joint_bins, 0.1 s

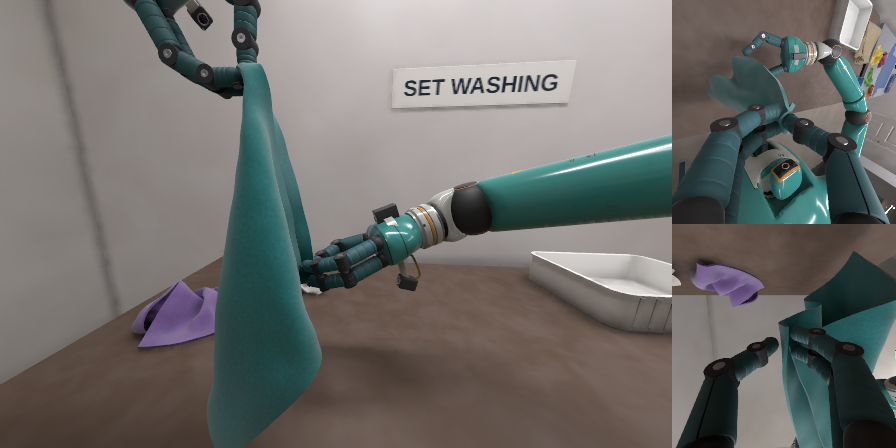R joints 81 37 -82 70 -16 51 -5, 486 83 170, -22 92 -34, -97 -23 0, 12, tips 0 -15 144, 12 15 146, -12 15 146. L joints 118 82 -89 106 -40 65 -41, 424 136 392, 6 -61 -79, 9 -78 61, 0, tips 0 6 142, 12 -9 145, -12 -9 145. Torso joints 484. Base. Head 8 12. Camera 201 13 294, 97 14 -21, 14 -99 0

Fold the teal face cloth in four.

128 128 128 129 128 127 128 14 128 129 128 128 127 129 128 126 129 128 128 128 128 128 128 128 0 128 128 128 128 128 128 128 128 128 128 128 128 128 128 128
